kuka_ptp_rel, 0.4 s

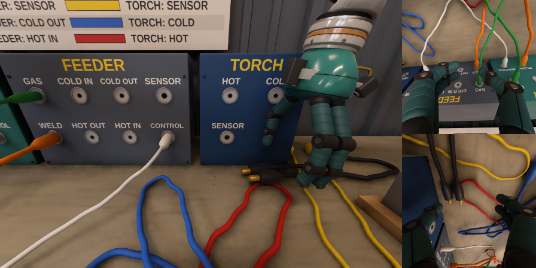R joints 94 65 -82 114 99 -71 -118, 413 -137 87, -3 17 -99, -100 -10 1, 99, tips 0 -59 145, 12 58 147, -12 58 147. L joints 99 99 -67 128 106 -85 -47, 378 301 240, 21 -4 -98, 17 98 0, 34, tips 0 26 145, 12 -25 146, -12 -25 147. Torso joints 473. Base. Head 0 23. Camera 200 0 211, 92 0 -39, 0 -100 0

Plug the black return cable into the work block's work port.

R: PTP_REL {A1 -1.77, A2 -1.34, A3 -0.72, A4 -1.61, A5 -1.83, A6 1.22, A7 -0.63}
R: GRIP(99.9)
L: PTP_REL {A1 -0.04, A2 0.02, A3 -0.03, A4 -0.01, A5 -0.01, A6 0.04, A7 -0.05}
L: GRIP(34.3)
